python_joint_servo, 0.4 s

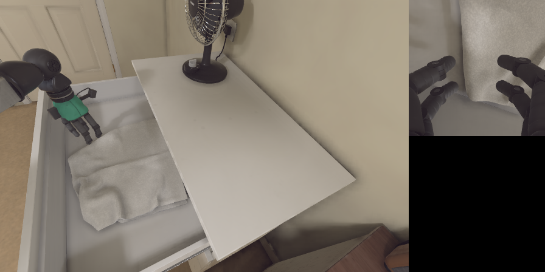R joints 41 108 108 -8 -92 107, 544 -477 82, -12 -7 -99, -84 -52 14, 49, tips 19 -33 147, 18 32 146, -18 33 147, -18 -33 147. Torso joints 687. Camera 13 -608 602, 55 -37 -75, -43 -89 12
arm.servo_j([0.720, 0.108, 0.108, -0.133, -1.612, 1.861])
arm.gripper.move(0.049)
arm.move_thumb(0.019, -0.033, 0.147)
arm.move_index(0.018, 0.032, 0.146)
arm.move_middle(-0.018, 0.033, 0.147)
arm.move_ring(-0.018, -0.033, 0.147)
torso.move(0.687)

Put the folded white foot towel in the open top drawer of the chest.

arm.servo_j([0.712, 0.101, 0.102, -0.132, -1.613, 1.869])
arm.gripper.move(0.027)
arm.move_thumb(0.019, -0.020, 0.144)
arm.move_index(0.018, 0.015, 0.142)
arm.move_middle(-0.018, 0.016, 0.143)
arm.move_ring(-0.018, -0.016, 0.143)
torso.move(0.688)
